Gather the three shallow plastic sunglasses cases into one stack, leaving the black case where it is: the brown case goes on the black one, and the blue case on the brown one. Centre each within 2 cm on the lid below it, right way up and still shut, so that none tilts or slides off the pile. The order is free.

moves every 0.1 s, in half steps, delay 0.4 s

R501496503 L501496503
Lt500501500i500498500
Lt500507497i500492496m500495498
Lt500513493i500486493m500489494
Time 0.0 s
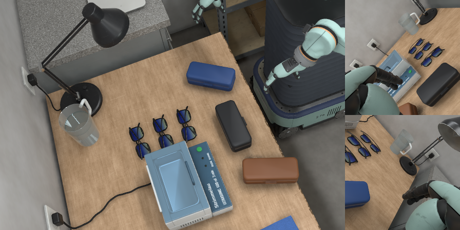C560 R491785501501600501405501470081t513490603i518589604m503589605e493717576 L542771417500600500595500531081t513510603i518411604m503411605e635745415

L503496502t499516490i500482488m500483489
Lt499514489i500486489
R503498502 Lt499509492i500491492m500491493
Li500494493m500494495
Li500497497
Lt501501499m500498498
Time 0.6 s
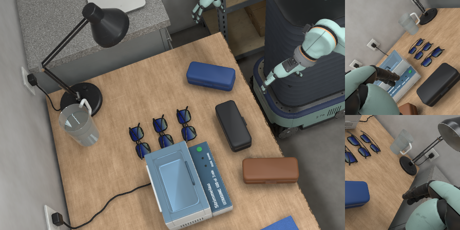C560 R491785501501600501405501470081t513490603i518589604m503589605e493717576 L542771417500600500595500531081t512525595i518396597m503397597e635745415

L501498503500498500500
L496504495503494499500
L492514483507484500500e489510495
L487526469510474500500e480520491
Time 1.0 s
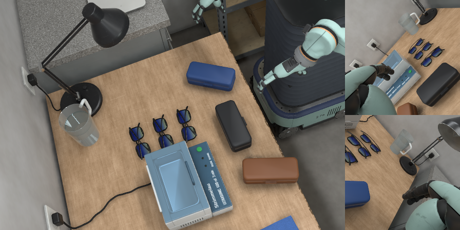C560 R491785501501600501405501470081t513490603i518589604m503589605e493717576 L542771417500600500595500531081t512531589i518389590m503389591e635745415

L482538459514466497500e472522488
L479552449514458497500e468522486
L477564441513450495500
L475570437512444493500
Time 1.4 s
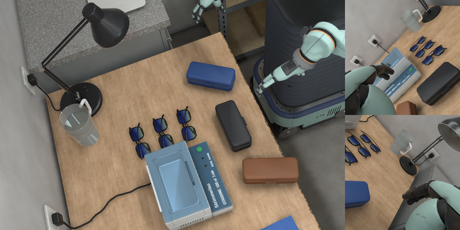C560 R492785501501600501405501470081t513490603i518589604m503589605e493717576 L541774415500600504592498539081t512531589i518389590m503389591e633747414

Re499500497 L478574437506442494500e449544487
L482576434500442493500e446576487
L483576436496444492500e442538490
L492566437488448492500e448512491
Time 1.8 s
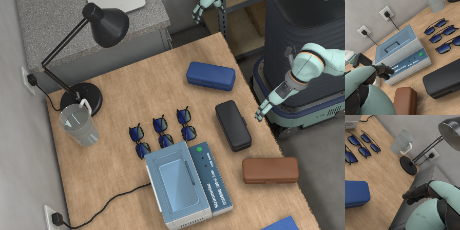C560 R491785500501600501405501470081t513490603i518589604m503589605e493717576 L535787403501599516574488567081t512531589i518389590m503389591e625746412

L496556442485452494500e452512492
L497540445481458497500e456506494
L499528451481466497500e462502496
L504516462484474499500e471500497
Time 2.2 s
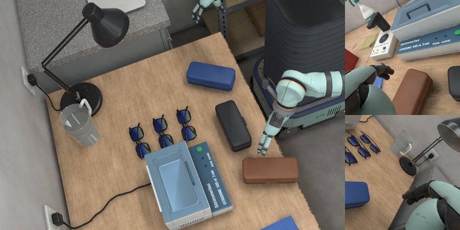C560 R492785500501600501405501470081t513490603i518589604m503589605e493717576 L531804388500599517538484591081t512531589i518389590m503389591e614756409

L505508475487482501500e479502498
L503500485490490500500e488502499
hold
hold
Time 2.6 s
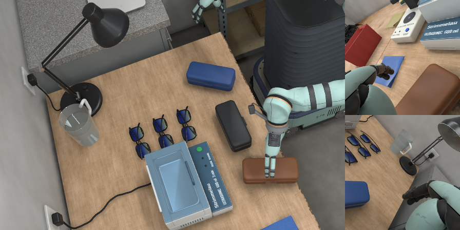C560 R491785501501600501405501470081t513490603i518589604m503589605e493717576 L531814376500600505510495599081t512531589i518389590m503389591e606756408

hold
hold
hold
hold
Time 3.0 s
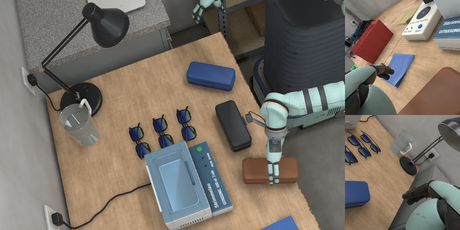C560 R492785501501600501405501470081t513490603i518589604m503589605e493717576 L531815372500600500503500600081t512531589i518389590m503389591e605756408

L502494504
L504492505
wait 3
L501518503t500496504i500507505m500505504
L499538502t500490508i500512509m500510508
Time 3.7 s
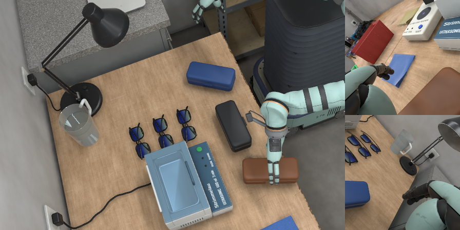C560 R492785501501600501405501470081t513490603i518589604m503589605e493717576 L531814373500600500503500600081t512531589i518389590m503389591e605755408

L499544502500502500500t500489508i500514509m500512509
L499542504t500491506i500506504m500511507
L502534504i500505503m500506503
L501524503t500496502m500503502
L501510503t500500501i500502501
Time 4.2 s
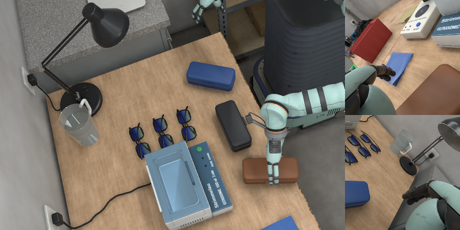C560 R491785501501600501405501470081t513490603i518589604m503589605e493717576 L531820373500600500504500600081t513525594i518398596m503396596e604760408

Lt500496501i500508503m500505502
Lt500502498i500500501m500501500
Lt500496501i500501501m500501500
Lt500500501m500501501
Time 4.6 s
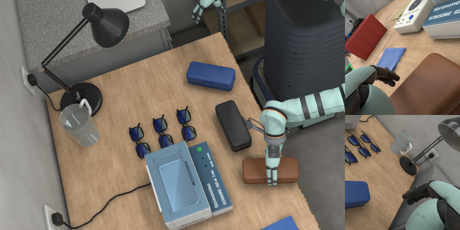C560 R492785501501600501405501470081t513490603i518589604m503589605e493717576 L531827373500600500504500600081t513518599i518404600m503404601e604764409

Lt500494504i500507503m500507503
Lt500493504i500511503m500511503
Lt500488503i500511502m500511501
Lt500487502i500508501m500511501
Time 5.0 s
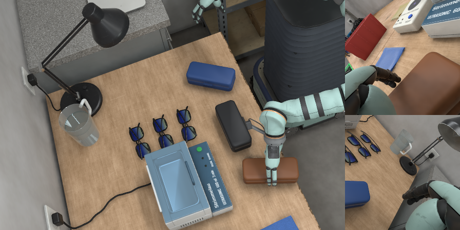C560 R491785501501600501405501470081t513490603i518589604m503589605e493717576 L531827373500600500504500600081t513516600i518407602m503406602e604764409

Li500506500m500505500
Lt500503499i500501500m500501500
Lt500498501i500508501m500504500
Lt501484502i500515501m500507500
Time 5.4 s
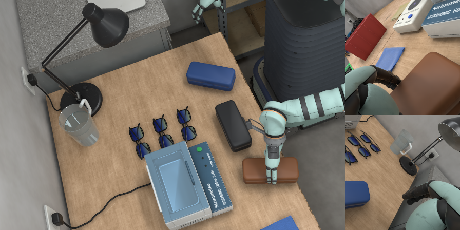C560 R491785501501600501405501470081t513490603i518589604m503589605e493717576 L531827373500600500504500600076t513506604i518418605m504418605e604764409

Lt501473501i500519500m500510499
Lt501473501m500509500
Lt501468502i499524498m500515499
L502494501
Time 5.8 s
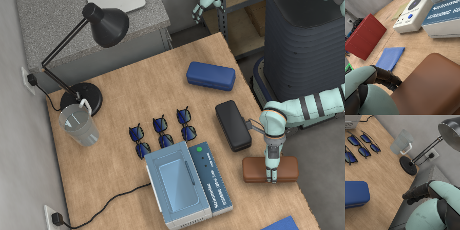C560 R491785501501600501405501470081t513490603i518589604m503589605e493717576 L531827373500600500504500600072t513506604i518422605m504421605e604764409

Lt501468501
L501492503t501468501i500523498m500513498
L501490503
L501486503
L502470501
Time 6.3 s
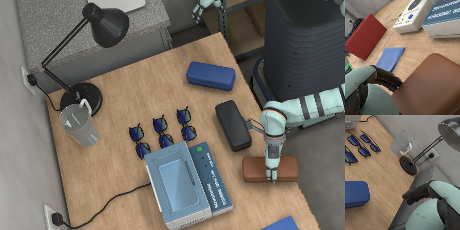C560 R491785501501600501405501470081t513490603i518589604m503589605e493717576 L531827373500600500504500600070t513505605i517423605m503423606e604763409

L501450503
L499432509500508500500
L494420515500516500500
L486428527500526500500
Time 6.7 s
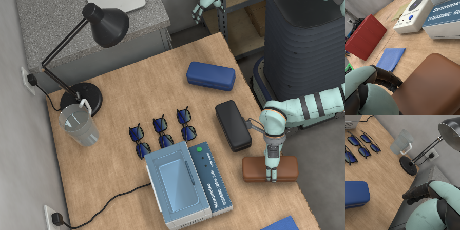C560 R491785500501600501405501470081t513490603i518589604m503589605e493717576 L531826373500600500504500600069t513505605i518423605m503423605e604762409

L479444539500532500500
L475462544500536500500
L474474545500538500500
L473482547502536501500
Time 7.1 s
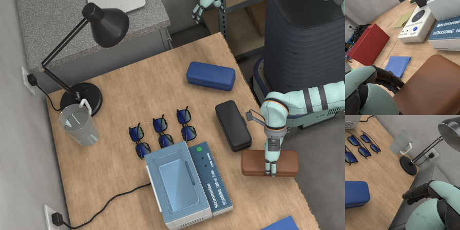C560 R492785501501600501405501470081t513490603i518589604m503589605e493717576 L529811375500600500513501599069t513505605i518424605m503423605e606752408

L473488547502536501500
L475492548500538500500
L476494546500538500500
L477496545502536501500
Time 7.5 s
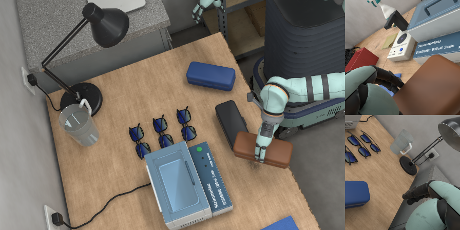C560 R491785501501600501405501470081t513490603i518589604m503589605e493717576 L523804384500600499539501592069t513505605i518424605m503423605e607749408

L477496545502536501500
L476494546500536500500
L473496547500536500500
L474498550502538501500
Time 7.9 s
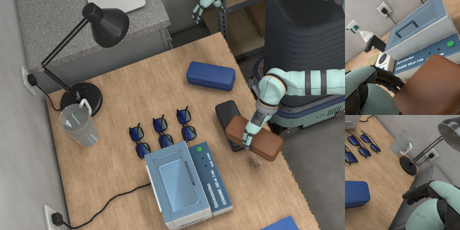C560 R492785501501600501405501470081t513490603i518589604m503589605e493717576 L517804394500600499564500577069t513505605i518424605m503423605e607750408

L472500551502536501500
L472504551500532500500
L475506548500530500500
L481512535502522501500
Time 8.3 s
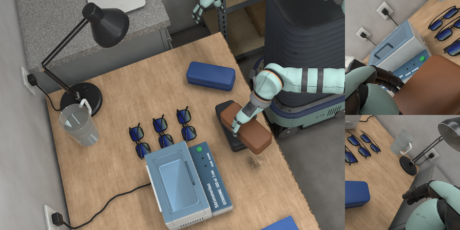C560 R491785501501600501405501470081t513490603i518589604m503589605e493717576 L511804404500600500583500556069t513505605i518424605m503423605e604754408

L489514524502514501500
L497508512500508500500
hold
hold
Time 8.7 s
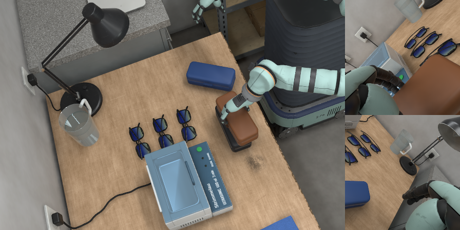C560 R491785501501600501405501470081t513490603i518589604m503589605e493717576 L505806414500600500594500535069t513505605i518424605m503423605e600760408

L501496503
L501498503
L501506503
L499514502
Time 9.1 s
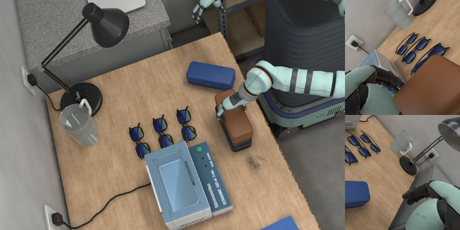C560 R492785501501600501405501470081t513490603i518589604m503589605e493717576 L504808416500600500595500530069t513505605i518424605m503423605e599761408

L499516502
L500512500
L502506501
hold
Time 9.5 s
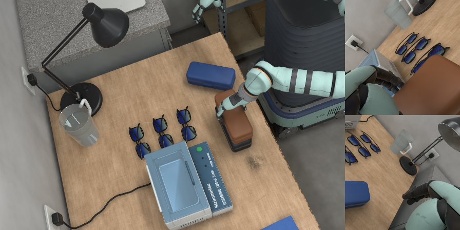C560 R491785501501600501405501470081t513490603i518589604m503589605e493717576 L504810416500600500595500530069t513505605i518424605m503423605e599763409

hold
L501498503500500500500
Lt500476502i499517499m501510499
L502500504t500492501i499506500m500503500
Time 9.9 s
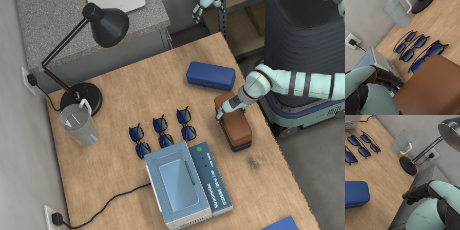C560 R492785501501600501405501470081t513490603i518589604m503589605e493717576 L503812415500600500595500530069t513505605i518424605m503423605e599764409

Lt500501500i500499500m500499500
L502498501i500499500m500499500
Lt500501500i501498500m500498500
L499494502t501500500i500498500m500498500
Lt500504498i500493500m500493500
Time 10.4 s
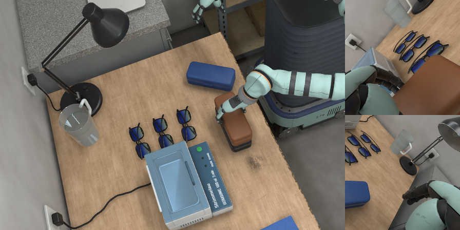C560 R492785501501600501405501470081t513490603i518589604m503589605e493717576 L503812415500600500595500530071t513506604i518423605m503423605e599764409

L501490503t500511494i500486497m500486498
L502486504t499512494i500486496m500485497
L502470504t500507496m500490497
L500454507500502500500t501500500
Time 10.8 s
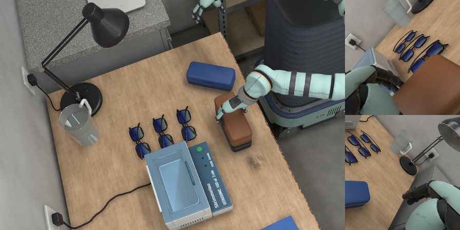C560 R491785501501600501405501470081t513490603i518589604m503589605e493717576 L503812415500600500595500530076t513508604i518420605m503420605e599764409

L495450521500510500500
L493456536500518500500
L489470541500526500500
L489482541500534500500t499500500
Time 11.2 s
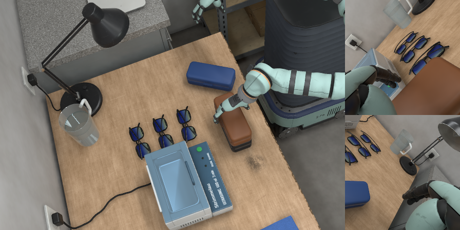C560 R492785501501600501405501470081t513490603i518589604m503589605e493717576 L503808416500600500595500530081t513519598i518405602m503405602e599761408

L490490539500536500500
L491494538502536501500
L491494538502536501500
L493494536500536500500
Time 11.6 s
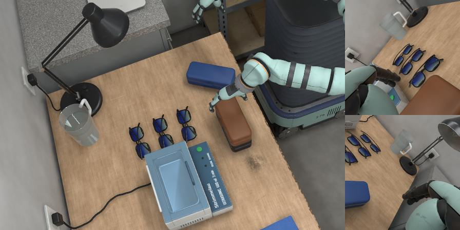C560 R491785501501600501405501470081t513490603i518589604m503589605e493717576 L501801423500600500599500514081t514517600i518405601m503404602e596759408

L493494536500536500500
L491496535500536500500
L492498533500536500500
L493496532500536500500
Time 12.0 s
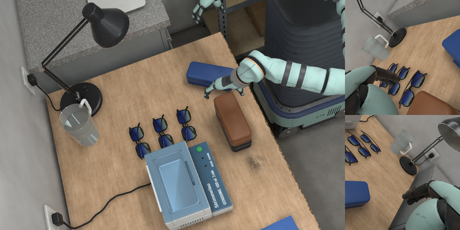C560 R492785501501600501405501470081t513490603i518589604m503589605e493717576 L499800431500600500599500486081t513517600i518405601m503404602e592762409

L495496533502536501500
L495496533502536501500
L493496532500536500500
L491496530500536500500
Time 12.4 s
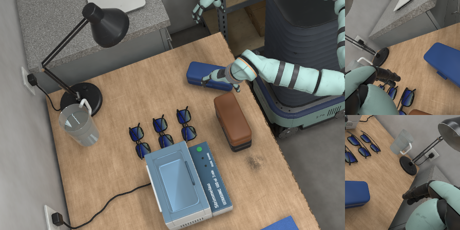C560 R491785501501600501405501470081t513490603i518589604m503589605e493717576 L496800438500600500591500460081t513517600i518405601m503404602e587765410

L493498532500534500500
L494498530500534500500
L493498529500536500500
L494500530500536500500
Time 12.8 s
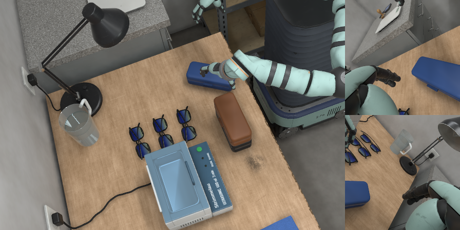C560 R492785501501600501405501470081t513490603i518589604m503589605e493717576 L495800444500600500577500436081t513517600i518405601m503404602e580767412

L493500532500536500500
L493502532499536502500
L493504532499536502500
L493504532500536500500
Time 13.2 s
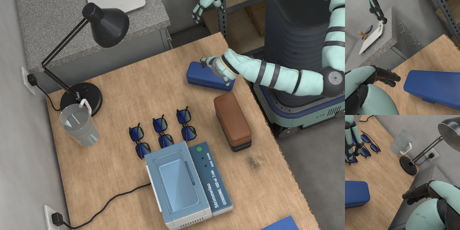C560 R491785501501600501405501470081t513490603i518589604m503589605e493717576 L493800450500600501556501417081t513517600i518405601m503404602e573769415

L491504530500534500500
L491506530498534499500
L493512532498536499500
L493516532499536502500
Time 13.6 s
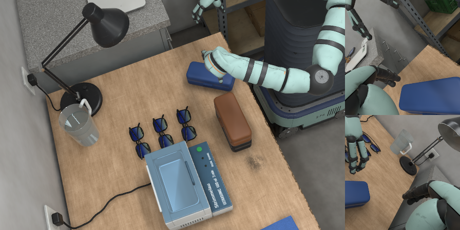C560 R491785501501600501405501470081t513490603i518589604m503589605e493717576 L491802457500600501531501405081t513517600i518405601m503404602e564771419

L493518532499536502500
L495524528500534500500
L496530524500534500500
L497536519500532500500
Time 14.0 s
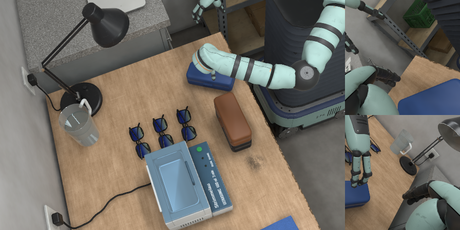C560 R491785501501600501405501470081t513490603i518589604m503589605e493717576 L489804463500600500504500400081t513517600i518405601m503404602e556772425

L498534513499522502500
L500528507499512502500
L502514504
hold
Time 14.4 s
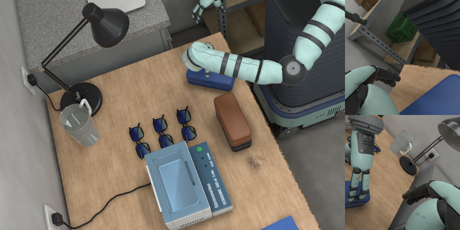C560 R491785501501600501405501470081t513490603i518589604m503589605e493717576 L487811469500600501477501403081t513517600i518405601m503404602e549774432

hold
hold
L502514501
L503530499
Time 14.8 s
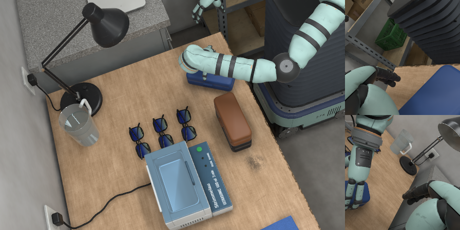C560 R491785501501600501405501470081t513490603i518589604m503589605e493717576 L487817470500600501469501405081t513517600i518405601m503404602e548776434

L504536501
L504536501498500499500
L502528501
L502520501
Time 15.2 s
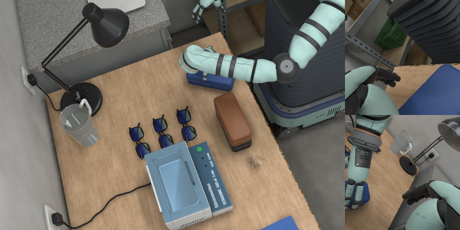C560 R491785501501600501405501470081t513490603i518589604m503589605e493717576 L487819470500600501469501405081t513517600i518405601m503404602e548778435

L503510502
hold
hold
hold
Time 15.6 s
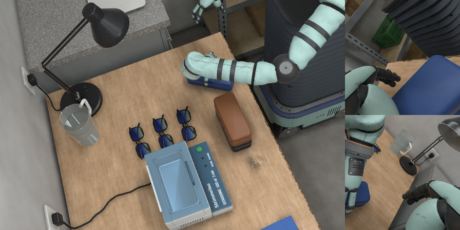C560 R491785501501600501405501470081t513490603i518589604m503589605e493717576 L487827470500600500469500405081t513517600i518405601m503404602e548781437

Lt500495503i500509504m500506503
Lt500490504i500515504m500512503
Lt500488504i500514503m500512503
Lt500488502m500510501
L502496501t500493501i500505500
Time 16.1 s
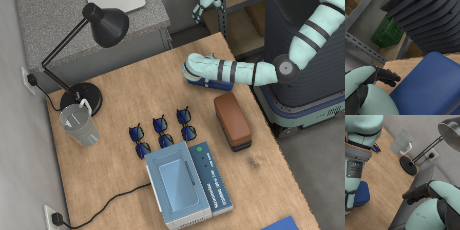C560 R491785501501600501405501470081t513490603i518589604m503589605e493717576 L487828470500600500469500405081t513517600i518405602m503404602e549781437

Lt500505499i500501500m500505500
Lt500510497m500505500
L501494503t500503499i500501500m501500500
Lt500482503i499508501m500502500
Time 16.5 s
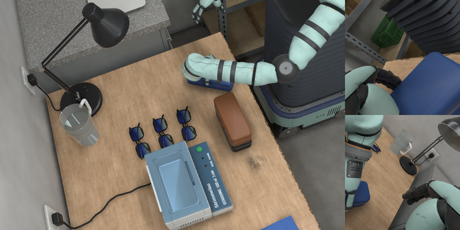C560 R491785501501600501405501470081t513490603i518589604m503589605e493717576 L487828470500600500469500405073t513504604i518419605m503418605e549781437

Lt501468503i499516501m500506500
L502494501t502463499i499520499m500510499
L501490503t502467498i500522499m500511499
L501478503i500523499
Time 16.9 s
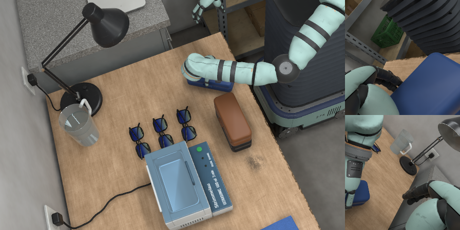C560 R491785501501600501405501470081t513490603i518589604m503589605e493717576 L487828470500600500469500405076t513509603i518421605m504421605e548781437

L503460502t501470498m500512499
L504442501500494500500
L502428501500486500500
L501428498500478500500
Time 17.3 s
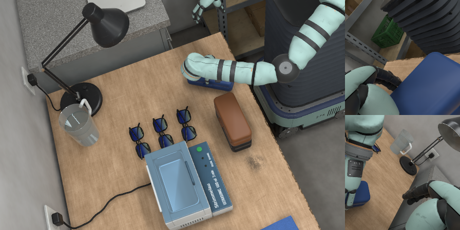C560 R491785501501600501405501470081t513490603i518589604m503589605e493717576 L487827470500600500469500405068t513501605i518421605m504421605e548780437

L503436495500468500500
L506442492500464500500
L505448489502462501500e523488477
L506452485502462501500e525490478
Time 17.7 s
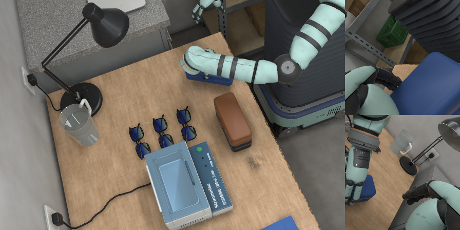C560 R491785501501600501405501470081t513490603i518589604m503589605e493717576 L487814469500600500476500403068t512502604i518421605m504421605e550774431

L507458478500462500500
R501498503 L508462477501464498500
L510466478501464498500
L510472475500462500500
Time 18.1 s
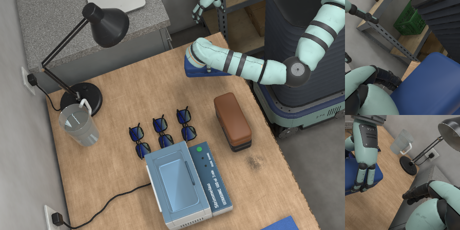C560 R491785501501600501405501470081t513490603i518589604m503589605e493717576 L488802467499600500504500400068t512502604i518422605m504421605e556770425

L511474473500462500500
L513478470500462500500
L513482470500464500500
L511486469500464500500
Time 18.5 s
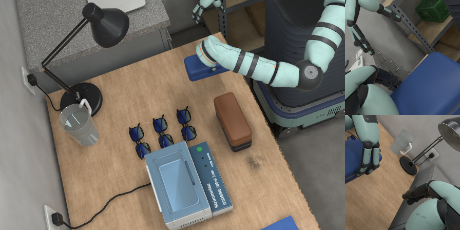C560 R491785501501600501405501470081t513490603i518589604m503589605e493717576 L489795461500600500532500405068t512502604i518422605m504421605e563767419

L511488466500462500500
L512492465500462500500
L512494467500464500500
L511494469500464500500
